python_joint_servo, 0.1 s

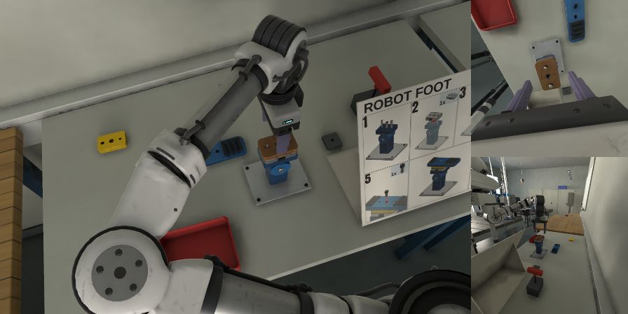R joints -50 108 78 118 -111 -92 -143, 637 -90 202, 0 1 -100, 95 -31 0, 72. Torso joints 604. Base. Camera 330 163 785, 45 -23 -86, -57 -82 -8
arm.servo_j([-0.869, 1.883, 1.362, 2.066, -1.937, -1.603, -2.489])
arm.gripper.move(0.072)
torso.move(0.604)
base.move(0.000, 0.000, 0.000)

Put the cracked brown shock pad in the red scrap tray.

arm.servo_j([-0.861, 1.884, 1.358, 2.074, -1.945, -1.601, -2.506])
